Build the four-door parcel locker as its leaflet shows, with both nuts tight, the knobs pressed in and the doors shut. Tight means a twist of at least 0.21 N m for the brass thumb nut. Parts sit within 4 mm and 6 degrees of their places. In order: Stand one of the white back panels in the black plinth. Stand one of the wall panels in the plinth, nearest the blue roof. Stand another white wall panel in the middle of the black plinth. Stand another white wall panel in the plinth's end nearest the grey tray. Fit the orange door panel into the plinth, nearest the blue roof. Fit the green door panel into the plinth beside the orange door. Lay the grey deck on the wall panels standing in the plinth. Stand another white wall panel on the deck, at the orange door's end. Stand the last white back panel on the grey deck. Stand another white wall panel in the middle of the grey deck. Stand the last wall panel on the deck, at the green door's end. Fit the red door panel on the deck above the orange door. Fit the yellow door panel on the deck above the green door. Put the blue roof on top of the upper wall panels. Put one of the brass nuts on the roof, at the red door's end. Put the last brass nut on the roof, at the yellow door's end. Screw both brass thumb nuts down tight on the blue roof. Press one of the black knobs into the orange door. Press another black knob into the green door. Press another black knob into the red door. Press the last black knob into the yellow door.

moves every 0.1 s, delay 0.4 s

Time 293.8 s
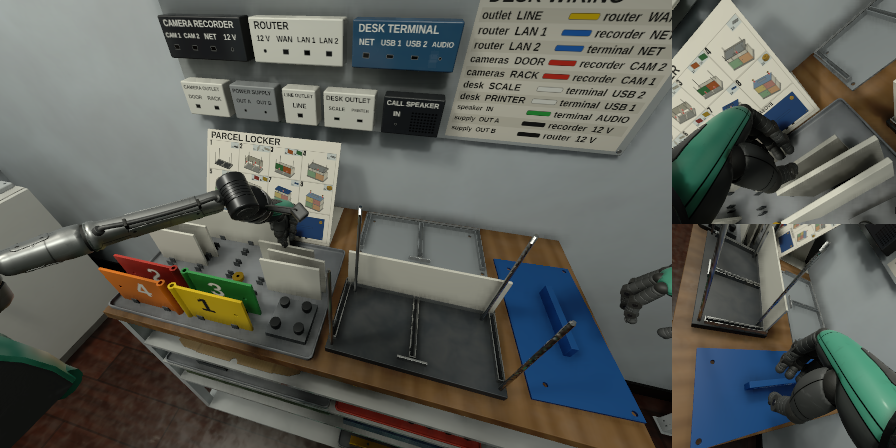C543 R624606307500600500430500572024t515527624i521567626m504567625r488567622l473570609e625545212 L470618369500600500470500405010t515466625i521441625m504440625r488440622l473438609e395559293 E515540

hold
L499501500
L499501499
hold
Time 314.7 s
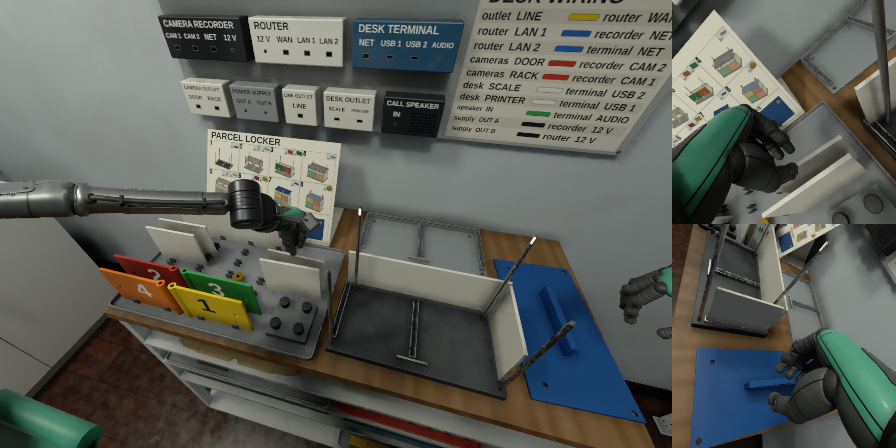C543 R624606307500600500430500572024t515527624i521567626m504567625r488567622l473570609e625545212 L475617362500600500467500405011t515466625i521441626m504440625r488440622l472438609e397538300 E515540

L499505499
L499504500
L499503500
L500502500
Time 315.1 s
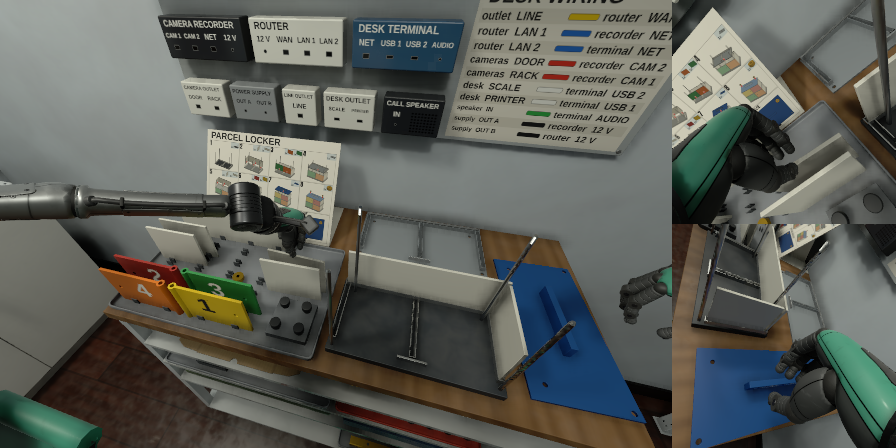C543 R624606307500600500430500572024t515527624i521567626m504567625r488567622l473570609e625545212 L475618361500600500467500405011t515466625i521441626m504440625r488440622l472438609e397539300 E515540

L500502500
hold
L500501500
L500501499
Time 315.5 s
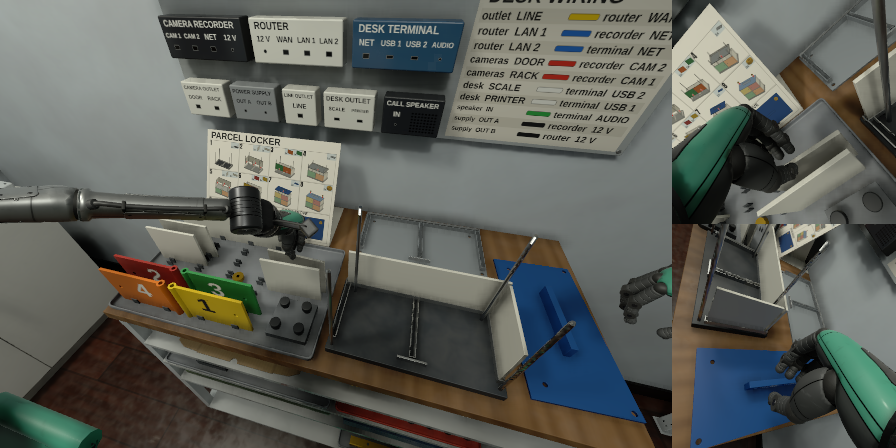C543 R624606307500600500430500572024t515527624i521567626m504567625r488567622l473570609e625545212 L475620361500600500467500405011t515466625i521441626m504440625r488440622l472438609e397539300 E515540

L500502499
hold
L500501500
L500502500
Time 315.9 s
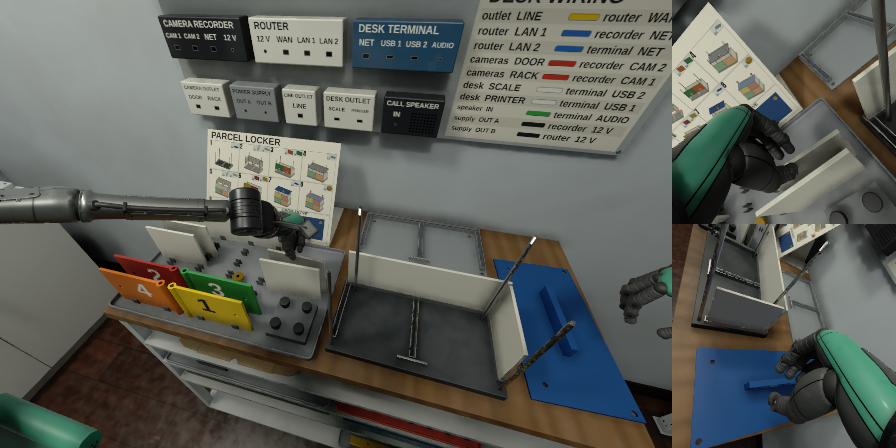C543 R624606307500600500430500572024t515527624i521567626m504567625r488567622l473570609e625545212 L475620361500600500467500405011t515466625i521441626m504440625r488440622l472438609e397540301 E515540

L500503500
L500503500
L500503500
L500503500
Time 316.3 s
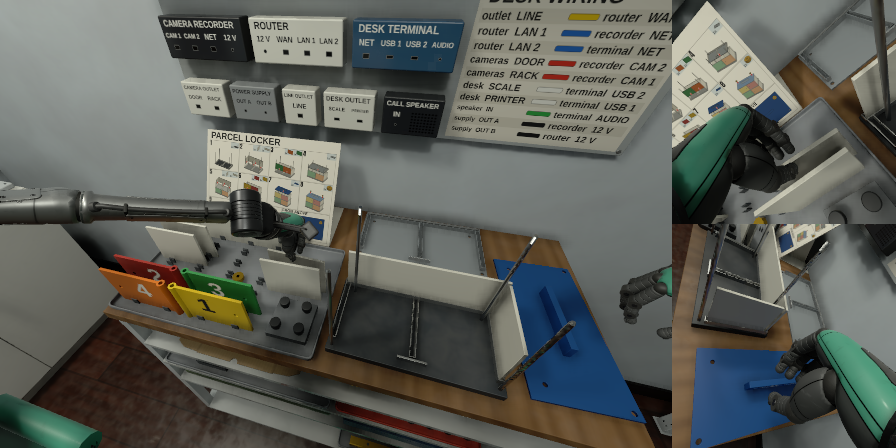C543 R624606307500600500430500572024t515527624i521567626m504567625r488567622l473570609e625545212 L475621361500600500467500405010t515466625i521441626m504440625r488440622l472438609e397540301 E515540

L500503500
L500502500
L500501500
hold
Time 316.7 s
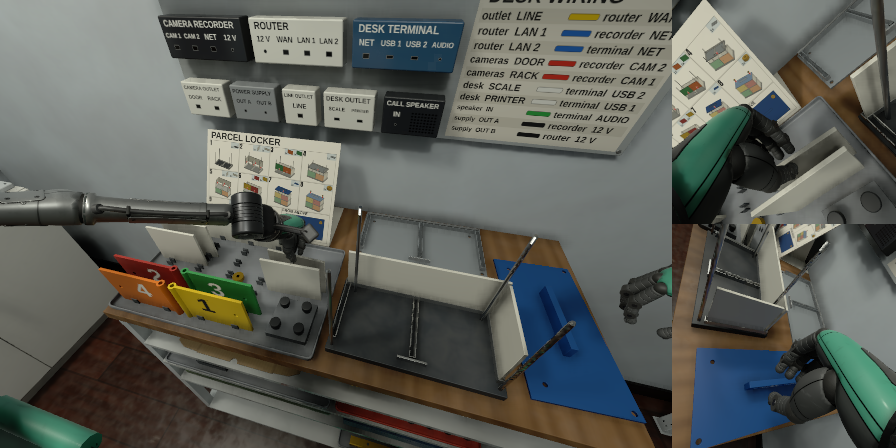C543 R624606307500600500430500572024t515527624i521567626m504567625r488567622l473570609e625545212 L475622361500600500467500405011t515466625i521441626m504440625r488440622l472438609e397540301 E515540

L500500500
hold
Lt500496500i500503500m500503500r500503500l500503500
Lt500494500i500506500m500505500r500505500l500505500
Lt500493500m500505500l500505500
Li499505500m500506500r500505500l500505500
Lt500495499i499503499m500501500r500506500l500506500
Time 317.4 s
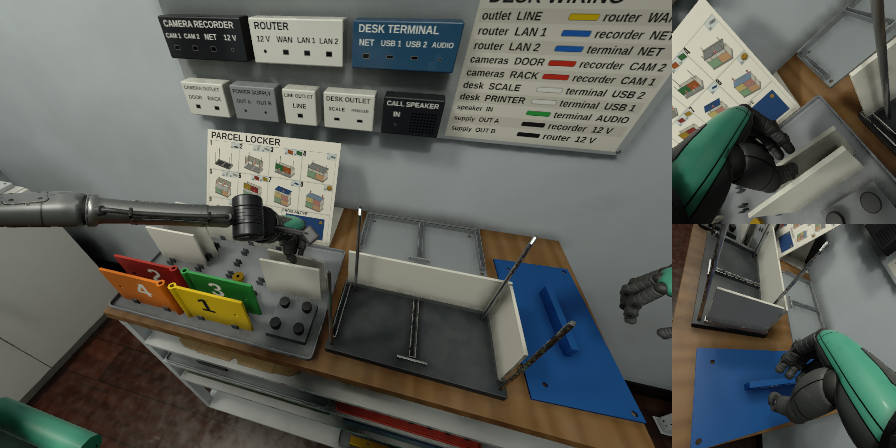C543 R624606307500600500430500572024t515527624i521567626m504567625r488567622l473570609e625545212 L475623361500600500467500405011t515466625i521441626m504440625r488440622l472438609e398541301 E515540

Lt501490497i499505498m501501499r500506500l500505500
Lt501485494i500507497m501502498r500502499
Lt501482493i500509496m501503498r500502499
hold
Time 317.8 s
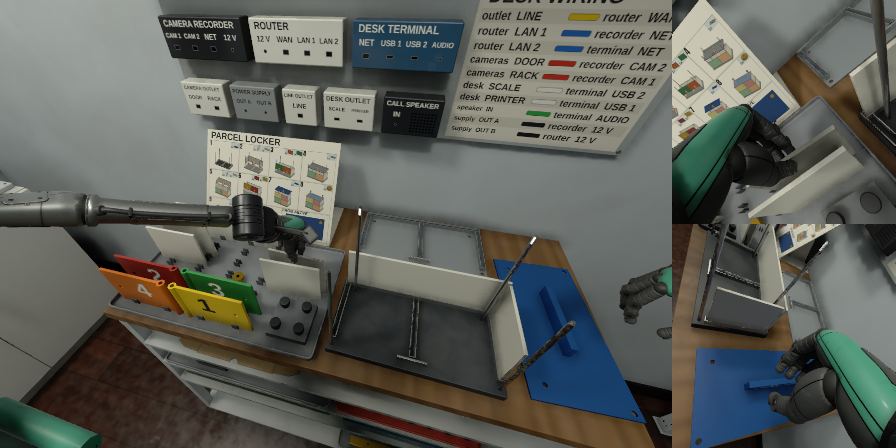C543 R624606307500600500430500572024t515527624i521567626m504567625r488567622l473570609e625545212 L475623361500600500467500405003t515463626i522444626m503445626r488445622l472444609e398541301 E515540

L500498500t501484495
L500489500
L500478500
L501466500
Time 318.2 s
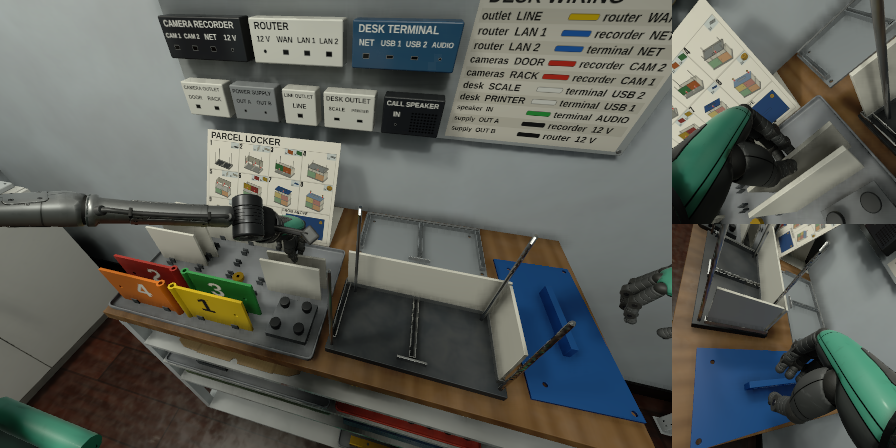C543 R624606307500600500430500572024t515527624i521567626m504567625r488567622l473570609e625545212 L475623361500600500467500405001t515461625i522445626m504445625r488448622l472449609e397541301 E515540

L501458500e493485494
L500449501e494482494
L500444501e493481493
L499441500
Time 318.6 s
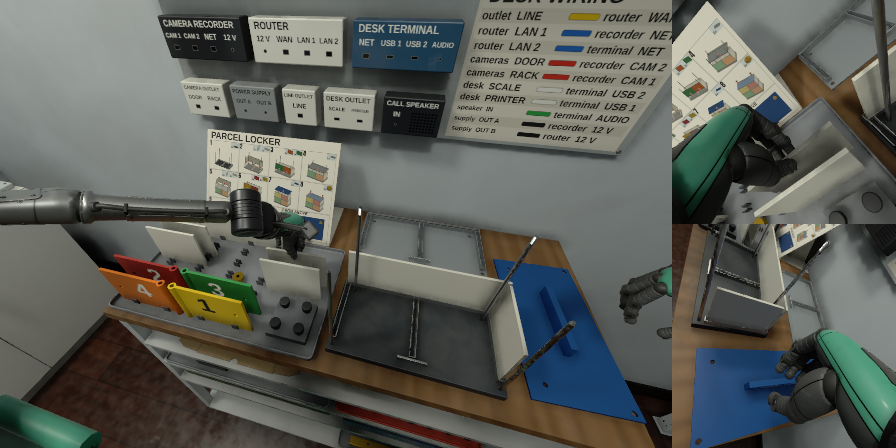C543 R624606307500600500430500572024t515527624i521567626m504567625r488567622l473570609e625545212 L475619361500600500467500405001t516461625i522444626m505445625r487448622l472449609e396540300 E515540

L500440499
L501439499t500485494r501503498
L502440500
L500441501
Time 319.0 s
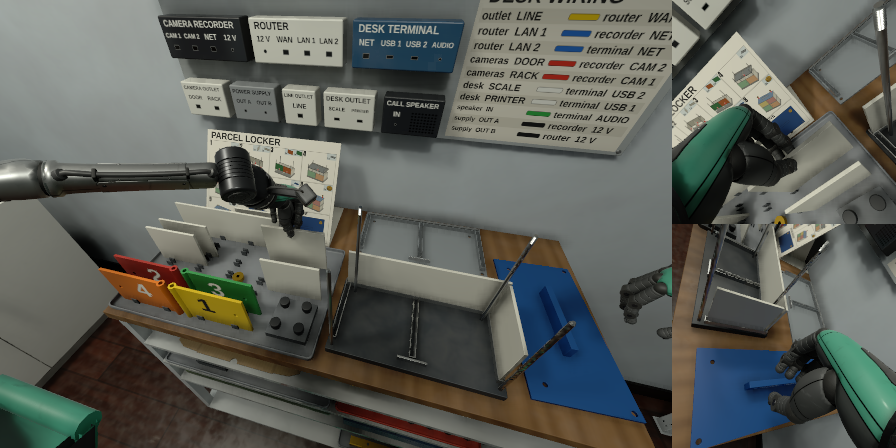C543 R624606307500600500430500572024t515527624i521567626m504567625r488567622l473570609e625545212 L475600362500600500468500405001t516461625i522444626m505445625r487448622l472449609e394533297 E515540

L500442500r500501499e503483500
L505443498e507481503
L512446494500502500500e512478506
L517461492500507500500
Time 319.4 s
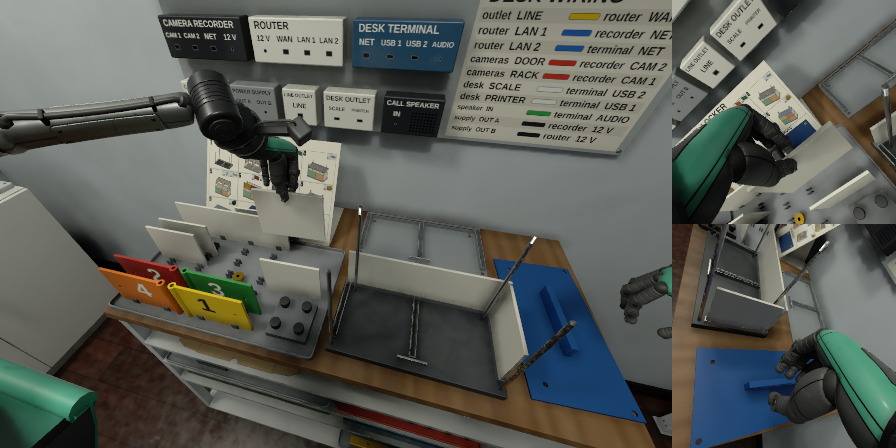C543 R624606307500600500430500572024t515527624i521567626m504567625r488567622l473570609e625545212 L475575361500600500467500405001t516461625i522444626m505445625r488448622l472449609e392527296 E515540

L519474491500514500500
L520487490500518500500
L520491490500519500500
L522496489500519499500
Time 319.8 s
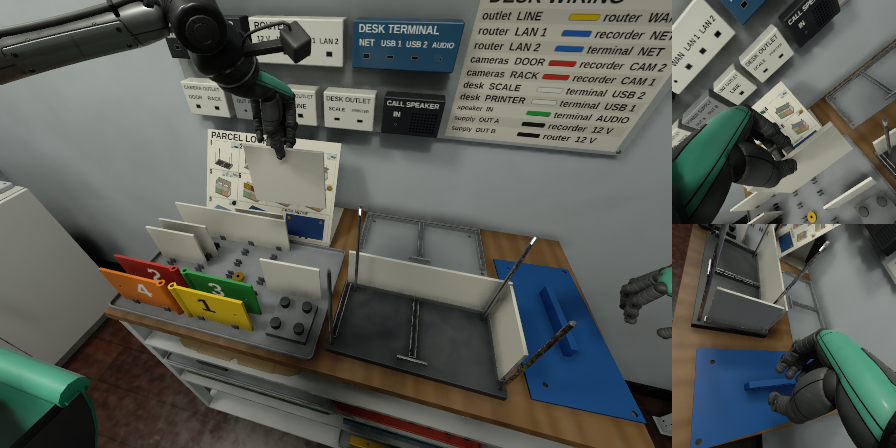C543 R625606307500600500430500572024t515527624i521567626m504567625r488567622l473570609e625545212 L477553360500600500467500406001t516461625i522444626m505445625r488447621l472449609e395520297 E515540

L525497487500520499500
L528499486500520499500
L529499486500520500500
L529499487500520500500
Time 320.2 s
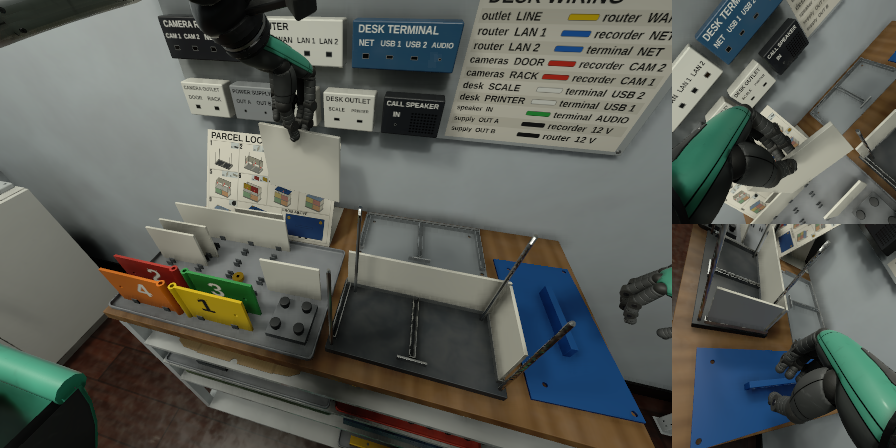C543 R624606307500600500430500572024t515527624i521567626m504567625r488567622l473570609e625545212 L485545356500600500446500416001t516461625i522444626m505445625r488447621l472449609e398518299 E515540

L528498487500520499500e514496509
L528499486500519499500
L529499486500519499500
L530499486500519499500
